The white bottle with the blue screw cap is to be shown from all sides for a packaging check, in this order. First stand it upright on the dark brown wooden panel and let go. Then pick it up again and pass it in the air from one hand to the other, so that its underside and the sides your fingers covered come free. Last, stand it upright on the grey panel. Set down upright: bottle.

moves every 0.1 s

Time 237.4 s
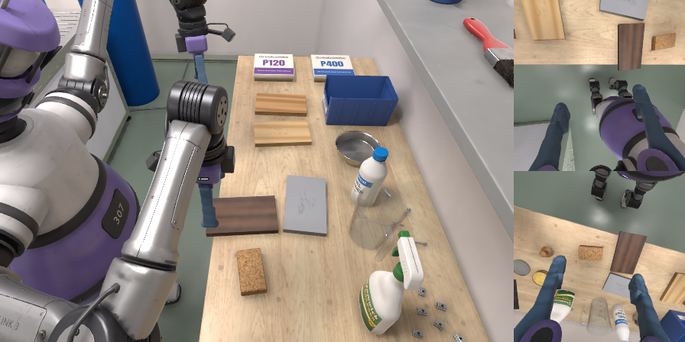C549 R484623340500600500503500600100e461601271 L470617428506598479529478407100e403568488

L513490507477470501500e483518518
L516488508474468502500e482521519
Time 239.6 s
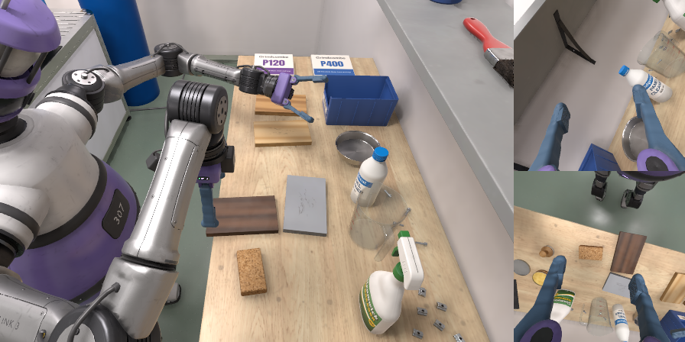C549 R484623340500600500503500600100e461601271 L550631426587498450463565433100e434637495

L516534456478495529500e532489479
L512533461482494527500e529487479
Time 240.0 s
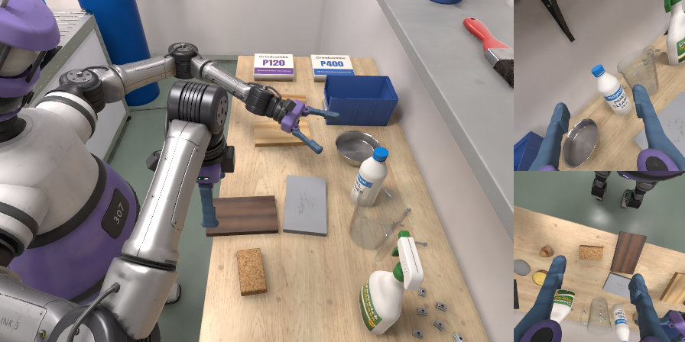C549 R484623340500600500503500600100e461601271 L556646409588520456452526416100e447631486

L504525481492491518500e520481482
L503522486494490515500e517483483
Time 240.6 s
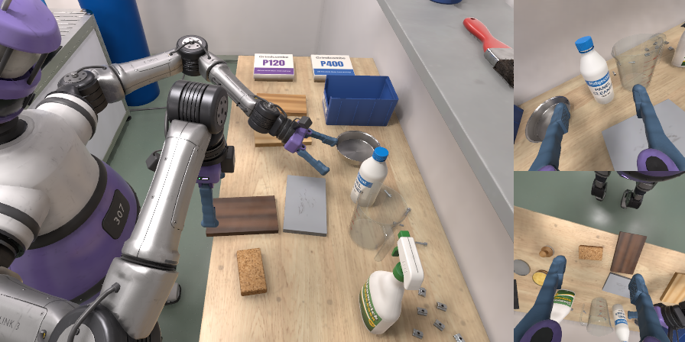C549 R484623340500600500503500600100e461601271 L558658402586541470466502406100e456622476

L501506499499495504500e504494493
L500504500500497502500e502495497
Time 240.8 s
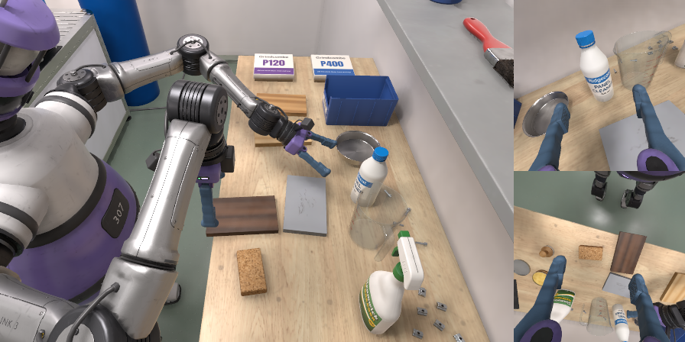C549 R484623340500600500503500600100e461601271 L558660401586543473470500405100e458621475

hold
hold
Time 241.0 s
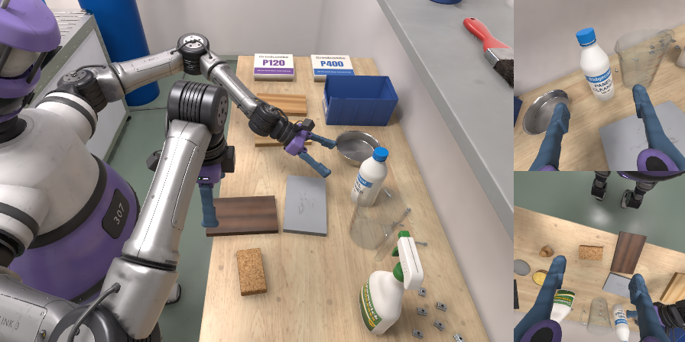C549 R484623340500600500503500600100e461601271 L558660402586544474471500404100e458620475

hold
hold
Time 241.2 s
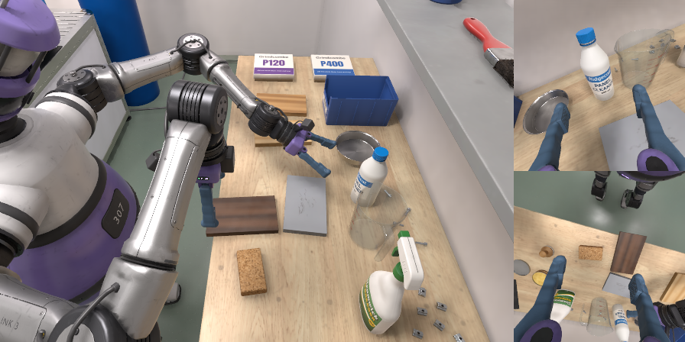C549 R484623340500600500503500600100e461601271 L558660402586544474471500404100e458620475

L501501499500500500494
L502501499
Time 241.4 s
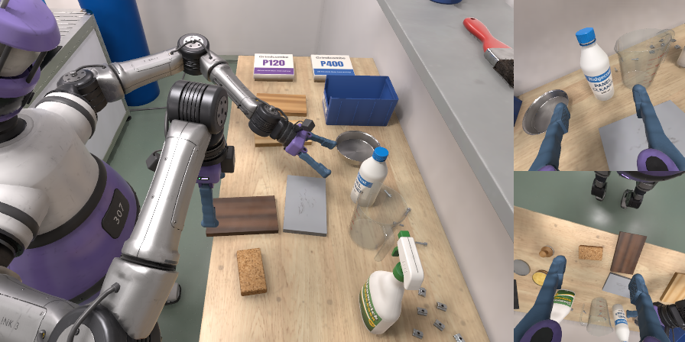C549 R484623340500600500503500600100e461601271 L558660401586544474471500404098e458620474

L505502498
L509504498
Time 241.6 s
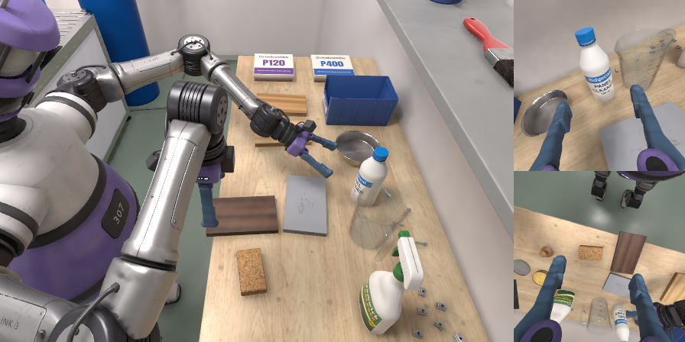C549 R484623340500600500503500600100e461601271 L560661401586544474471500404094e458621474

L513506496
L517508495
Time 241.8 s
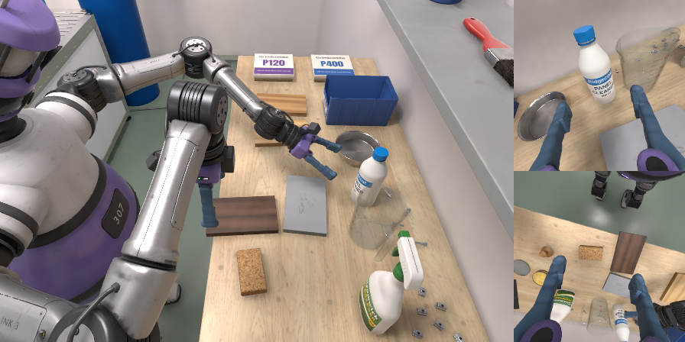C549 R484623340500600500503500600100e461601271 L563662400586544474471500404094e460621471

L519509494
L519509494500500499500
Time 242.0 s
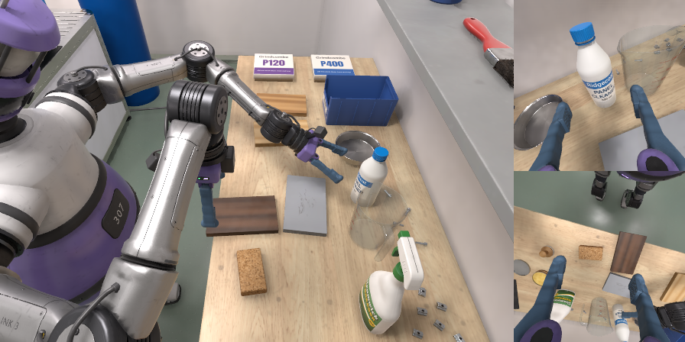C549 R484623340500600500503500600100e461601271 L567664399586544474471500404094e462623468

L520510494
L520510494
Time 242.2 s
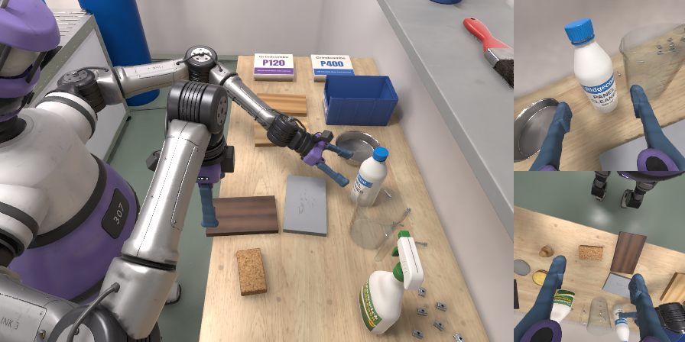C549 R484623340500600500503500600100e461601271 L572666397586543474471500404094e464624464

L520509494
L521508494e511503476
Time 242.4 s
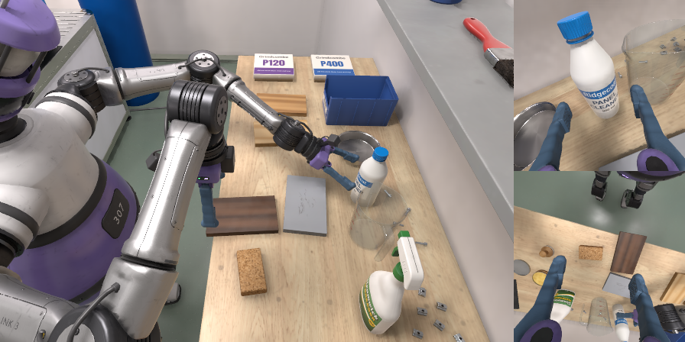C549 R484623340500600500503500600100e461601271 L576669396586543474471500404094e466626459

L522507493e510502474
L521505493e510502473
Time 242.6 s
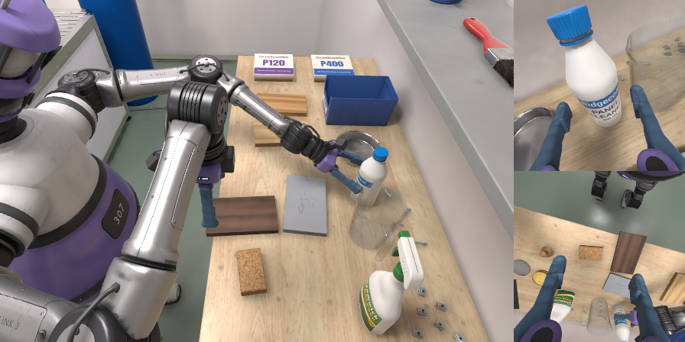C549 R484623340500600500503500600100e461601271 L581670394586543474471500404094e468626453

L520505494e508502473
L519503495e508501472
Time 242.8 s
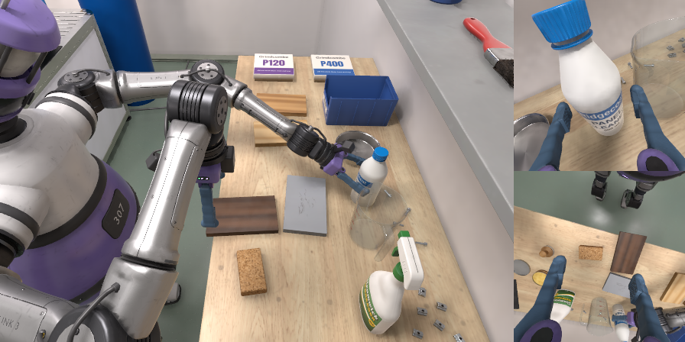C549 R484623340500600500503500600100e461601271 L586671393586543474471500404094e470626447

L515503496e505499476
L511501497500499499500e505499480
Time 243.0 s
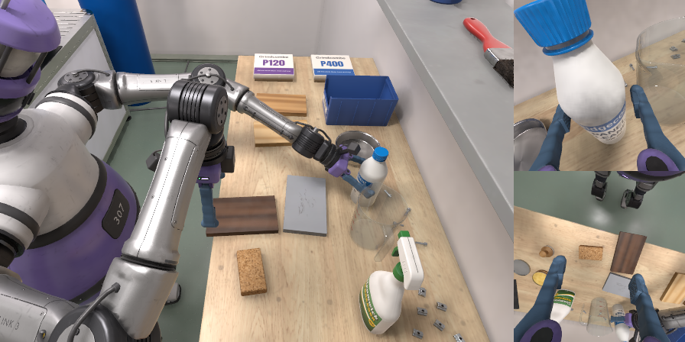C549 R484623340500600500503500600100e461601271 L588672392586543474471500404094e471626442

L507500498
hold
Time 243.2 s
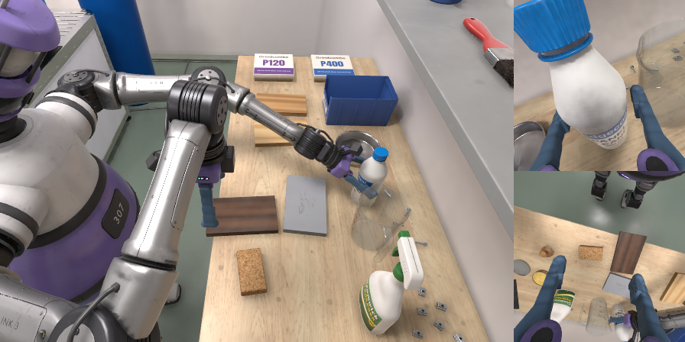C549 R484623340500600500503500600100e461601271 L590672392587542474471501404094e472626439

L501500500
hold
hold
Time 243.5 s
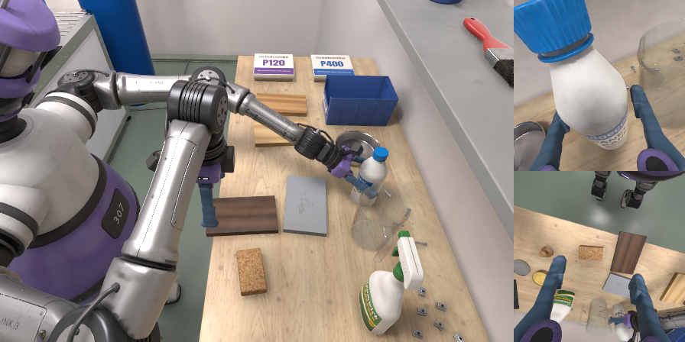C549 R484623340500600500503500600100e461601271 L590672392587542474471500404094e472626438

L500500500500500500461
hold
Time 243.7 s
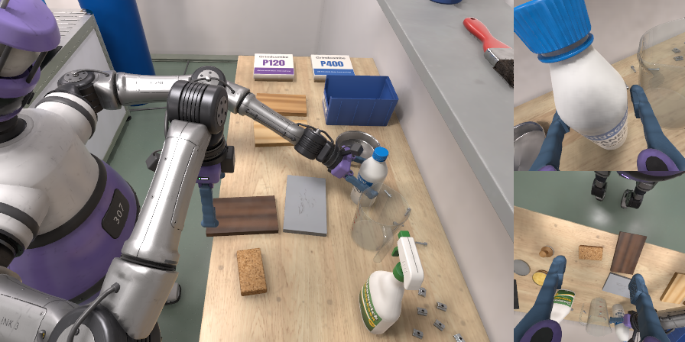C549 R484623340500600500503500600100e461601271 L590672392587542474471500404092e472626438

hold
hold
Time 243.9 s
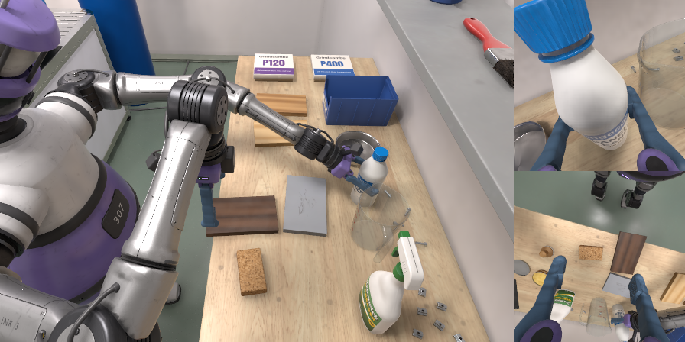C549 R484623340500600500503500600100e461601271 L590672392587542474471500404074e472626438

hold
hold
hold
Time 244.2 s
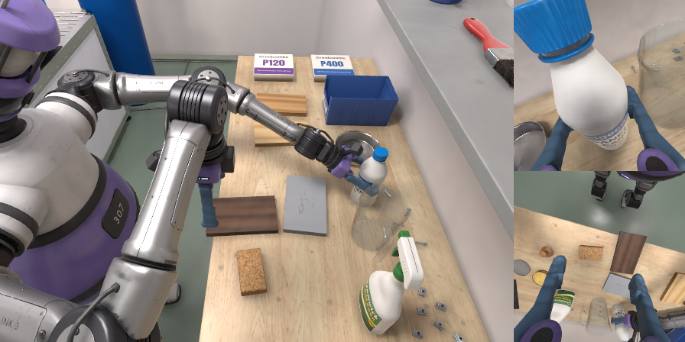C549 R484623340500600500503500600100e461601271 L590672392587542474471500404073e472626438

L499498501
L498494502
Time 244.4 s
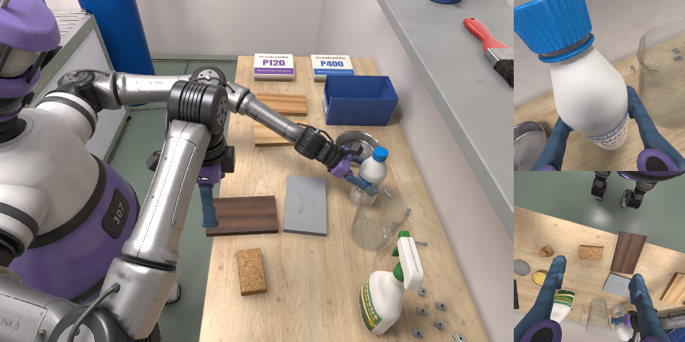C549 R484623340500600500503500600100e461601271 L590671392587542474471501404073e472626439

L496489503500501500500
L491484505
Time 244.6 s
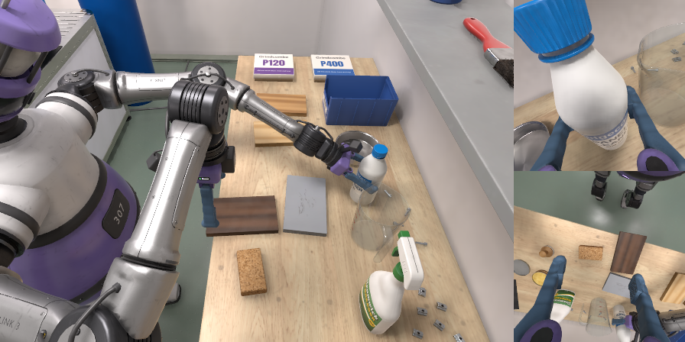C549 R484623340500600500503500600100e461601271 L589669393587542474471501404073e471625441

L487480506499501500500
L483479506499502500500
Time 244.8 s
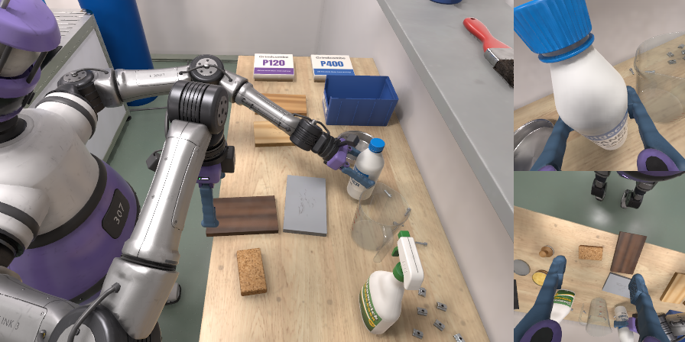C549 R484623340500600500503500600100e461601271 L586665394586542473470500405073e470622446

L479481505500503500500
L475484502500504500500
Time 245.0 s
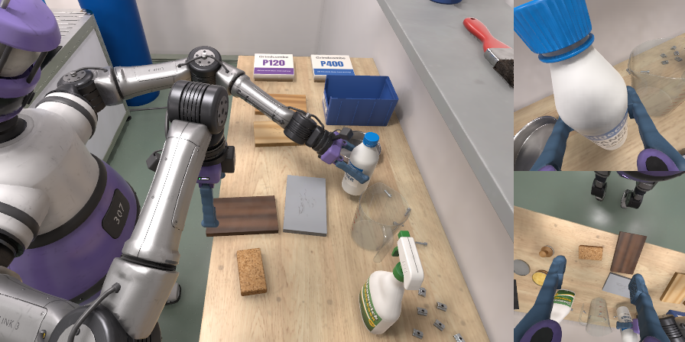C549 R484623340500600500503500600100e461601271 L581661395586542471468500405073e469619453

L473488500500505500500
L472492496500506500500
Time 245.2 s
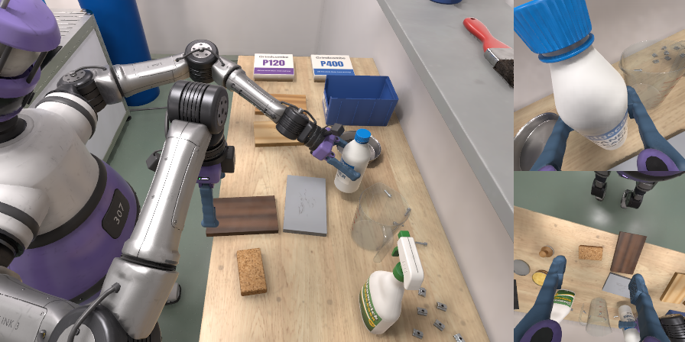C549 R484623340500600500503500600100e461601271 L575659395585542468464500407073e466618459

L471495493500507500500e490495521
L470497491500507500500e490495519
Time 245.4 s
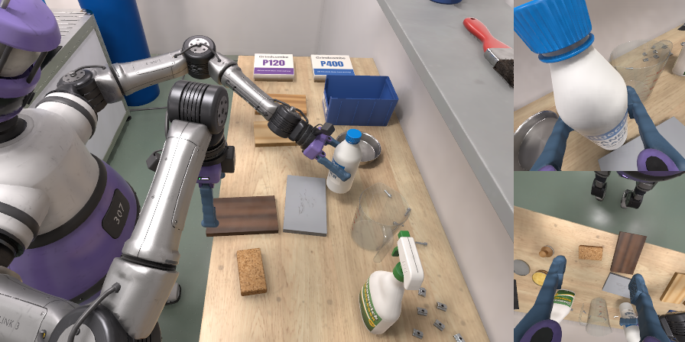C549 R484623340500600500503500600100e461601271 L568658393583542463459500409073e464617464

L470498490500507500500e490499518
L469499489500507500500e490501517
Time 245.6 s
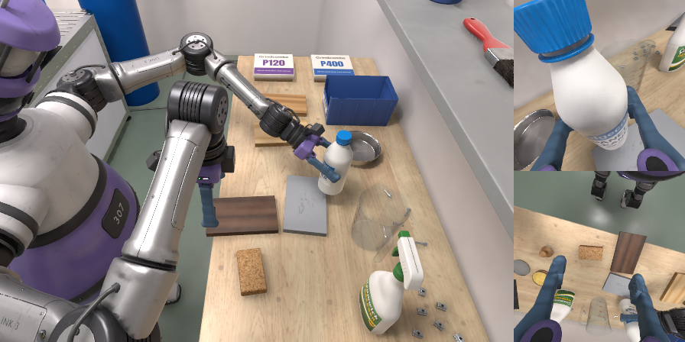C549 R484623340500600500503500600100e461601271 L561658391581542459455500411073e462617468

L469500489500507500500e491498514
L469499489500507500500
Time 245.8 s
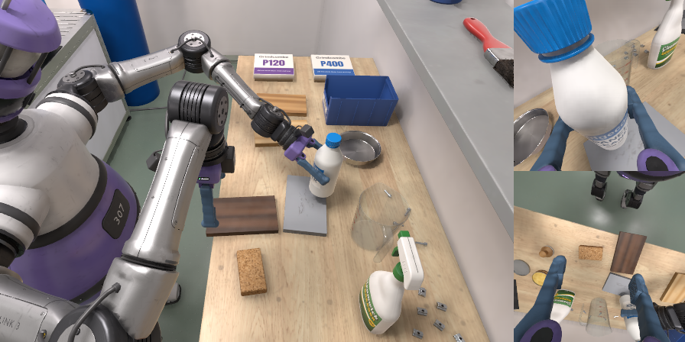C549 R484623340500600500503500600100e461601271 L555658389579542455451500413073e460617471

L470500489500507500500
L470499489500507500500
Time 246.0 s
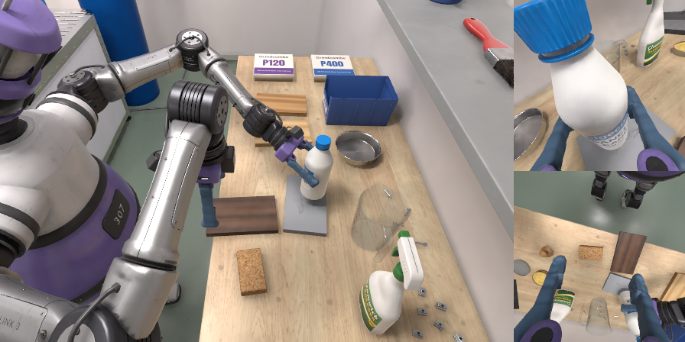C549 R484623340500600500503500600100e461601271 L548658387576542451446500416073e458617474

L469500490500507500500
L468500490500507500500
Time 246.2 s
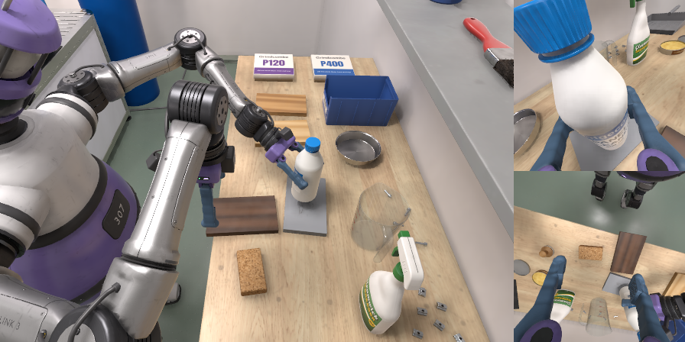C549 R484623340500600500503500600100e461601271 L541658385574542448442501419073e456617477

L468501490500507500500
L470500490500507500500e492499510
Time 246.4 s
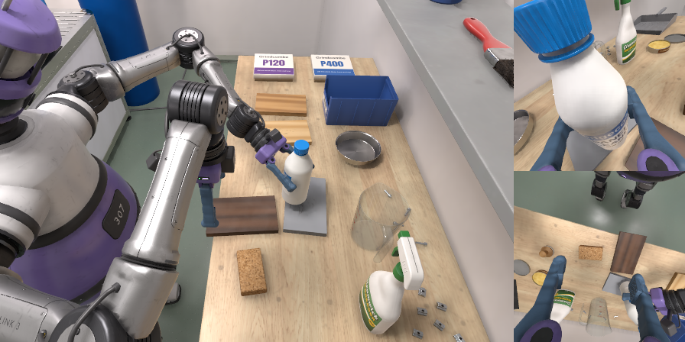C549 R484623340500600500503500600100e461601271 L534659383571542444438501422073e454618480

L471500490499507500500e493498508
L470500489499507500500
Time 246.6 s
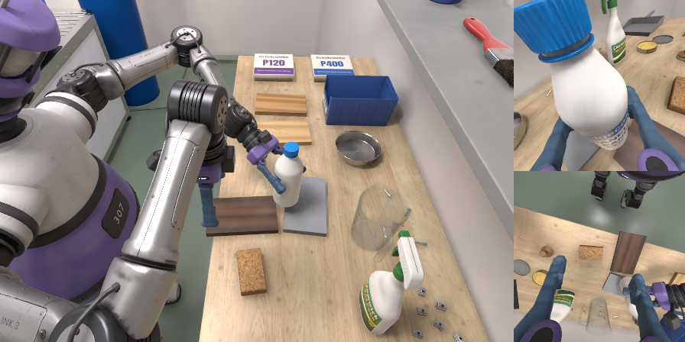C549 R484623340500600500503500600100e461601271 L528659380568542440434500425073e452618481

L470501490500507500500
L470500490501507500500
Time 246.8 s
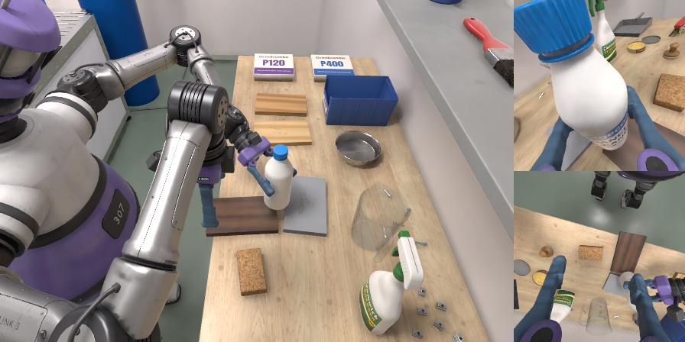C549 R484623340500600500503500600100e461601271 L521659378565542437430500429073e451618483

L469500491500507500500
L470501491500506500500
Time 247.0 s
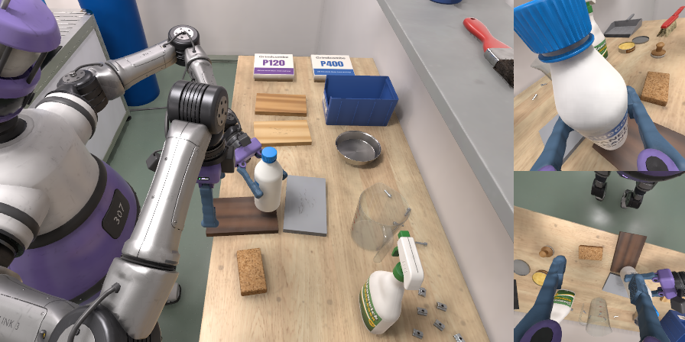C549 R484623340500600500503500600100e461601271 L514659376562542433427500432073e449619485

L471504491500506500500
L474506491500505500500
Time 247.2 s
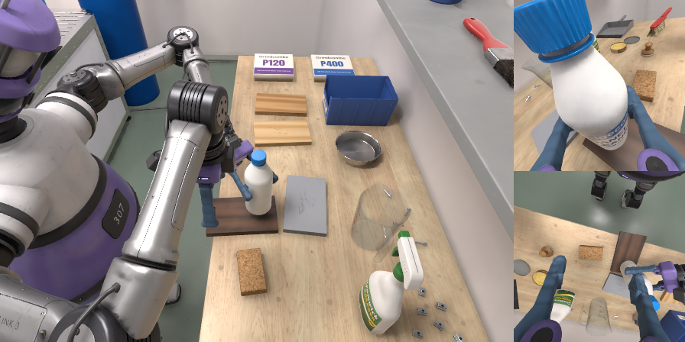C549 R484623340500600500503500600100e461601271 L508660374559542431424500435073e448620486

L477507493500504500500e498506502
L483507495e500504501
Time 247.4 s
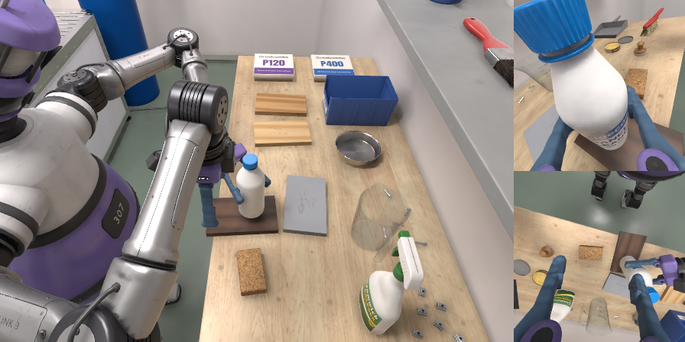C549 R484623340500600500503500600100e461601271 L503662373557542430422501437073e448621486

L488506497500502501500
L493504498
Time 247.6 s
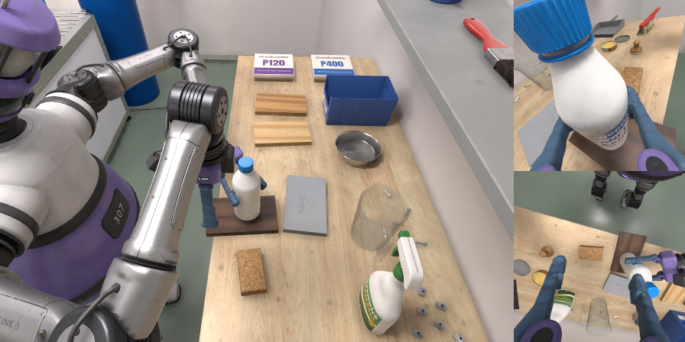C549 R484623340500600500503500600100e461601271 L501663372556542429421500438073e448622486

hold
L499500500
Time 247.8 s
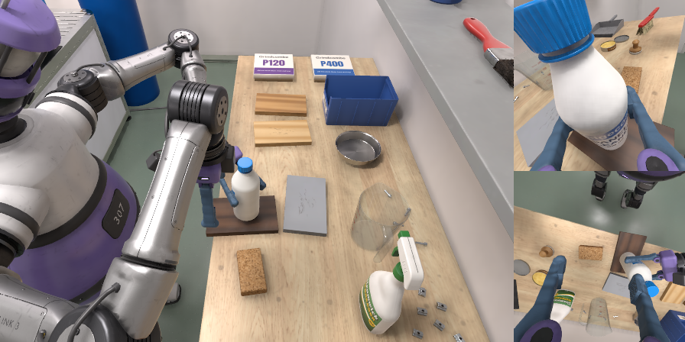C549 R484623340500600500503500600100e461601271 L501663372556543429421500438073e447622487

hold
hold
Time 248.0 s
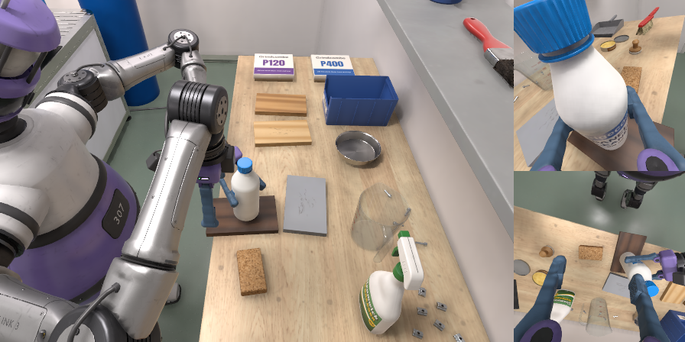C549 R484623340500600500503500600100e461601271 L501663372556542429421500438073e447622487

hold
hold
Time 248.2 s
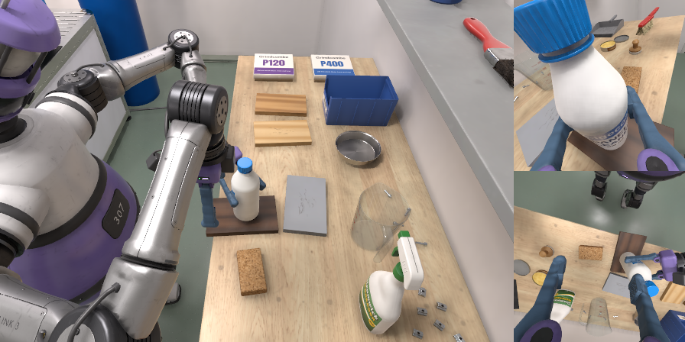C549 R484623340500600500503500600100e461601271 L501663372556543429421500438073e447622487

L499501500
L499504500
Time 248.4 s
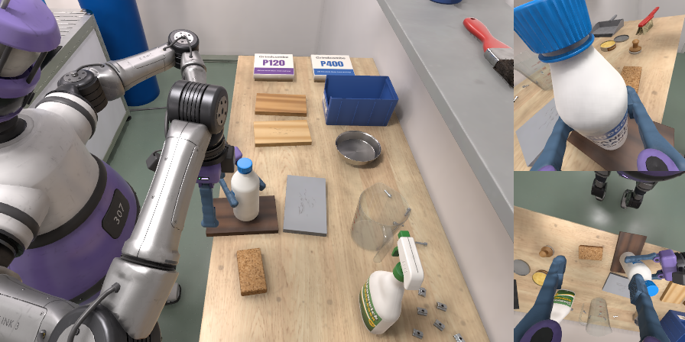C549 R484623340500600500503500600100e461601271 L501664372556543429421500438073e447623487

L500507500
L500508500
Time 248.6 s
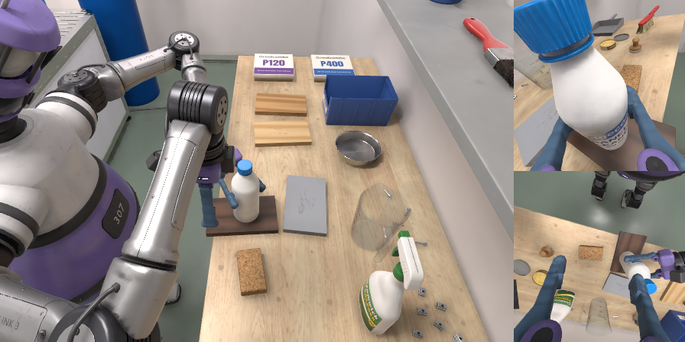C549 R484623340500600500503500600100e461601271 L501666372556542429421500438073e447624486

L500508500
L500505500
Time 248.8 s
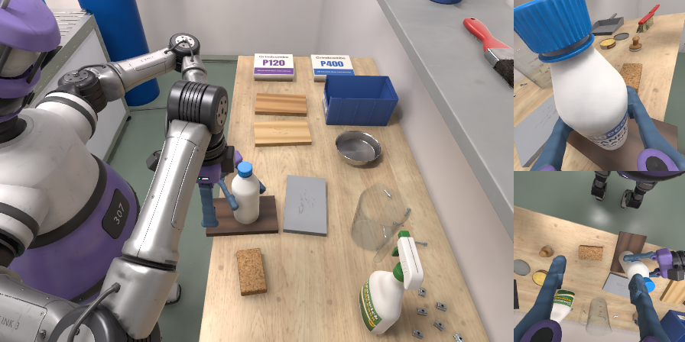C549 R484623340500600500503500600100e461601271 L501667372556542429421500438073e447626486

L500503500500500500500
hold
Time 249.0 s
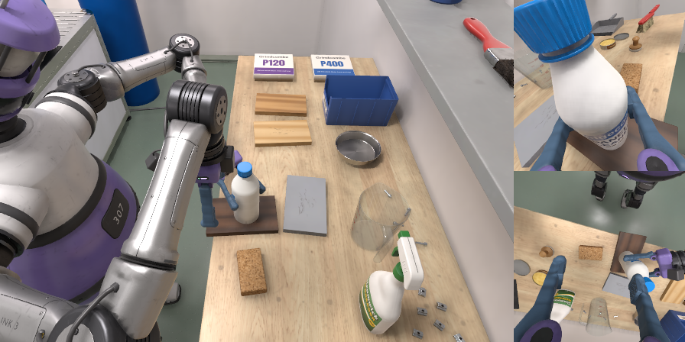C549 R484623340500600500503500600100e461601271 L501667372556542429421500438073e447626486

hold
L500504500500500500526
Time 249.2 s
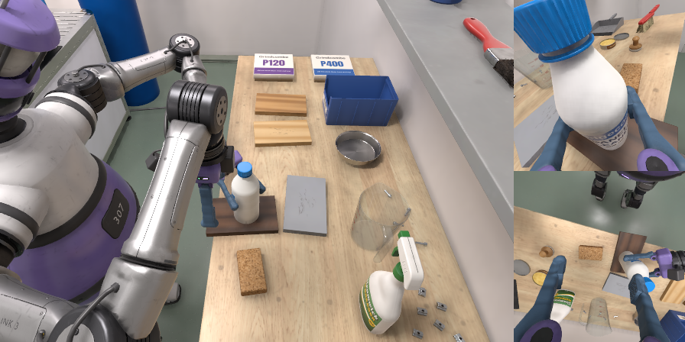C549 R484623340500600500503500600100e461601271 L501667372556542429421500438073e447626486

hold
hold
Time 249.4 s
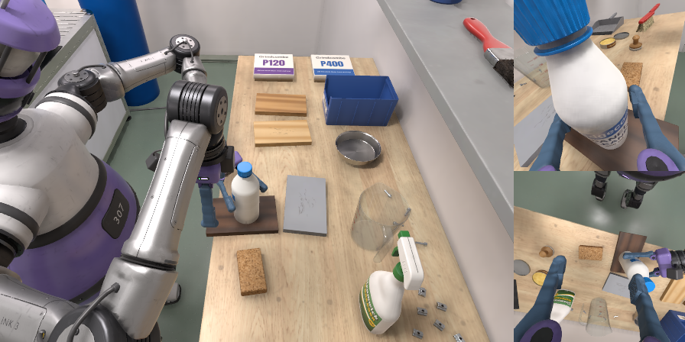C549 R484623340500600500503500600100e461601271 L501668372556542429421500438099e447627486

L500500500
hold
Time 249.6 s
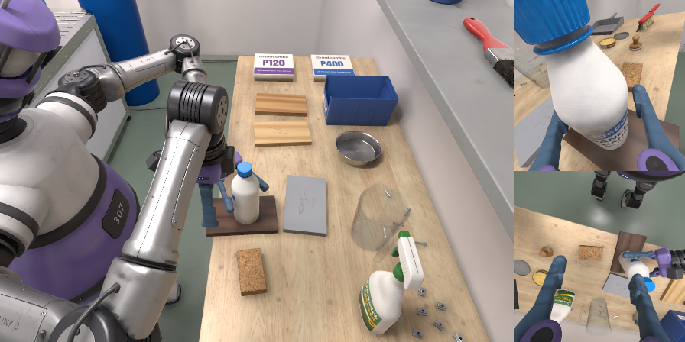C549 R484623340500600500503500600100e461601271 L501668372556542429421500438100e447627486

L499499502
L497498504
